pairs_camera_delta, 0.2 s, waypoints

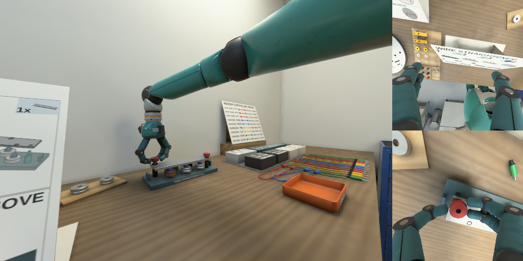R -149 114 469, 1 100 4, 51 -5 86, 30, tips 0 -24 129, 12 23 130, -12 23 130. L -464 -178 1, 0 100 4, 75 -2 66, 126, tips 0 75 145, 12 -74 147, -12 -74 147. Base. Head -41 2. Camera 199, 0 -100 -4

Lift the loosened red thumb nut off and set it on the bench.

R: position x=+0 y=+1 z=+0 rotation rx=+0.0 ry=-3.4 rz=-0.1 grip=-9 thumb thumb_x=+0 thumb_y=+4 thumb_z=+0 index index_x=+0 index_y=-5 index_z=+0 middle middle_x=+0 middle_y=-4 middle_z=+0 | L: position x=+0 y=-1 z=+0 rotation rx=+0.1 ry=+0.0 rz=+0.0 | base forward=+0 left=-1 turn_left=+0.0 | head pan=+0.1 tilt=+0.0
